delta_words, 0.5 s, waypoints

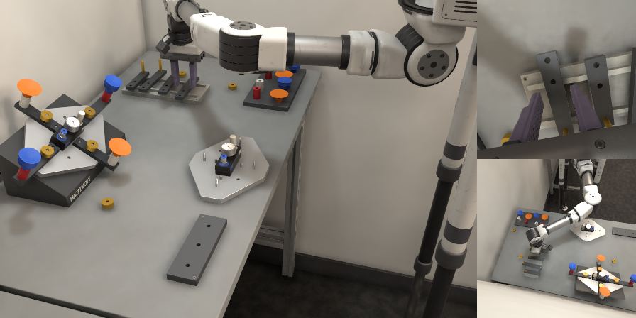R -151 663 1356, 0 100 0, -96 0 27, 36. Base. Camera 1573, 0 56 83, 100 1 0

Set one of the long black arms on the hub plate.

R right 1 down 14 tipaway 0 B500500500
